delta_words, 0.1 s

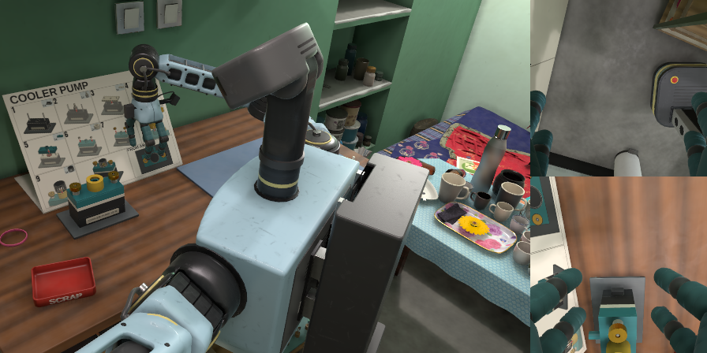R -229 642 1074, 0 100 0, 64 -1 -77, 56, tips 19 -36 131, 19 36 131, -19 36 131, -19 -37 131. L -400 590 313, 0 100 0, 44 0 90, 112, tips 19 66 131, 19 -66 131, -19 -66 131, -19 66 131. Base. Camera 811, 6 55 84, 99 -11 0

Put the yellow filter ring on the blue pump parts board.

R left 44 up 9 near 39 tipaway 0 open 1t500500500i500500500m500500500r500500500 L right 0 tipaway 0 B500500500
